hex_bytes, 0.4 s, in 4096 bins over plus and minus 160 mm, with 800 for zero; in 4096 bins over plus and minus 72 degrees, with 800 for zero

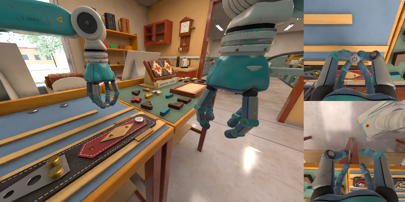R 139 121 175, 0 100 0, -100 0 -8, 40, tips 0 -27 123, 27 0 123, 0 27 123, -27 0 123. L -159 137 317, 0 100 0, -5 0 100, 25, tips 0 19 123, 19 0 123, 0 -19 124, -20 0 123. Base. Camera 1064, 0 38 92, 100 0 0

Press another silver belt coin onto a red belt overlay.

800800800800800800ADB80080080080080080080080080080080080051350E82D800800800EB7800800800800800800800800800800800800800800800
